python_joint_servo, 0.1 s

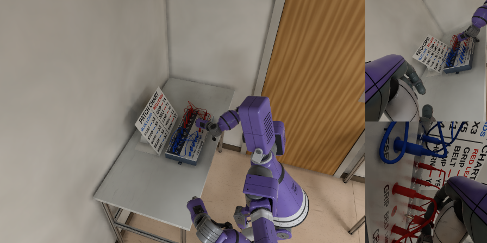R joints 97 73 -101 117 -1 -81 36, 505 -451 109, 17 -89 -42, 98 19 0, 1, tips 18 34 106, 19 56 108, 6 45 64, -10 43 57. L joints 103 112 -41 106 145 -86 -40, 288 381 415, 16 -22 -96, -59 76 -27, 10, tips 18 -29 106, 18 -65 107, 6 -43 75, -10 -40 66. Torso joints 440. Base. Camera 158 894 1466, 25 -67 -70, -94 -34 -1
right.servo_j([1.689, 1.267, -1.760, 2.037, -0.022, -1.411, 0.624])
right.gripper.move(0.001)
right.move_thumb(0.018, 0.034, 0.106)
right.move_index(0.019, 0.056, 0.108)
right.move_middle(0.006, 0.045, 0.064)
right.move_ring(-0.010, 0.043, 0.057)
left.servo_j([1.791, 1.946, -0.721, 1.846, 2.536, -1.496, -0.703])
left.gripper.move(0.010)
left.move_thumb(0.018, -0.029, 0.106)
left.move_index(0.018, -0.065, 0.107)
left.move_middle(0.006, -0.043, 0.075)
left.move_ring(-0.010, -0.040, 0.066)
torso.move(0.440)
base.move(0.000, 0.000, 0.000)

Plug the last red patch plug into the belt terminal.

right.servo_j([1.665, 1.253, -1.766, 2.017, -0.044, -1.406, 0.649])
right.gripper.move(0.000)
right.move_thumb(0.018, 0.038, 0.104)
right.move_index(0.020, 0.052, 0.105)
right.move_middle(0.007, 0.045, 0.064)
right.move_ring(-0.010, 0.043, 0.056)
left.move_thumb(0.017, -0.029, 0.106)
left.move_index(0.017, -0.065, 0.107)
left.move_middle(0.006, -0.044, 0.074)
left.move_ring(-0.010, -0.041, 0.065)
